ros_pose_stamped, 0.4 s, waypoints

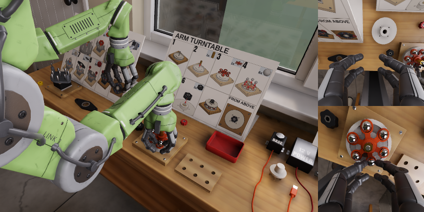R 388 -137 832, 0 0 -100, 50 -86 0, 16, tips 19 -14 147, 18 17 146, -18 14 145, -18 -12 146. L 448 102 927, 0 0 -100, 9 -100 0, 35, tips 19 26 147, 18 -26 147, -18 -26 147, -18 25 147. Base. Camera -8 -455 1389, 61 50 -62, 66 -75 4
right_pose: {position: {x: 0.3876, y: -0.1368, z: 0.8324}, orientation: {x: 0.965, y: 0.261, z: 0.000, w: 0.002}}
right_gripper: {position: 0.0156}
right_thumb: {thumb_x: 0.0185, thumb_y: -0.0145, thumb_z: 0.1467}
right_index: {index_x: 0.0184, index_y: 0.0171, index_z: 0.1464}
right_middle: {middle_x: -0.0184, middle_y: 0.0142, middle_z: 0.1454}
right_ring: {ring_x: -0.0184, ring_y: -0.0124, ring_z: 0.1456}
left_pose: {position: {x: 0.4480, y: 0.1017, z: 0.9266}, orientation: {x: -0.999, y: -0.046, z: 0.001, w: 0.001}}
left_gripper: {position: 0.0352}
left_thumb: {thumb_x: 0.0187, thumb_y: 0.0256, thumb_z: 0.1468}
left_index: {index_x: 0.0184, index_y: -0.0256, index_z: 0.1467}
left_middle: {middle_x: -0.0184, middle_y: -0.0257, middle_z: 0.1468}
left_ring: {ring_x: -0.0184, ring_y: 0.0255, ring_z: 0.1469}
base: {forward: 0.0000, left: 0.0000, turn_left: 0.000}

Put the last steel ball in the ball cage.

right_pose: {position: {x: 0.3862, y: -0.1357, z: 0.8325}, orientation: {x: 0.965, y: 0.261, z: 0.000, w: 0.002}}
right_gripper: {position: 0.0139}
right_middle: {middle_x: -0.0184, middle_y: 0.0140, middle_z: 0.1453}
right_ring: {ring_x: -0.0184, ring_y: -0.0123, ring_z: 0.1456}
left_pose: {position: {x: 0.4482, y: 0.1015, z: 0.9265}, orientation: {x: -0.999, y: -0.046, z: 0.001, w: 0.002}}
left_index: {index_x: 0.0184, index_y: -0.0257, index_z: 0.1466}
left_middle: {middle_x: -0.0184, middle_y: -0.0257, middle_z: 0.1467}
left_ring: {ring_x: -0.0184, ring_y: 0.0259, ring_z: 0.1468}
